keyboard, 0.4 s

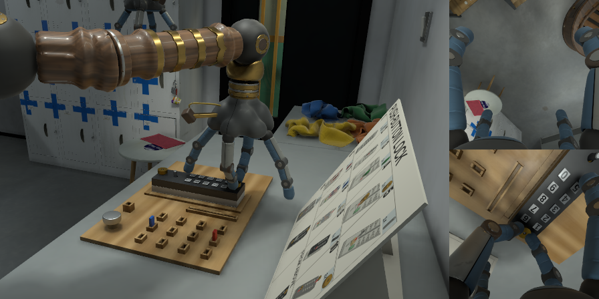R 35 336 737, -3 100 1, 43 0 90, 9, tips 0 -14 179, 116 0 177, 2 14 178, -116 0 177. L -261 118 1331, 0 100 0, -7 0 -100, 195, tips 0 110 179, 110 0 179, 0 -110 179, -110 0 179. Camera 402, 1 34 94, 100 -3 0

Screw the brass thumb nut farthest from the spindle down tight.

R> r1 e4 x9 thumb -1 -4 3 index 1 0 -1 middle 3 4 4 ring -1 0 -1
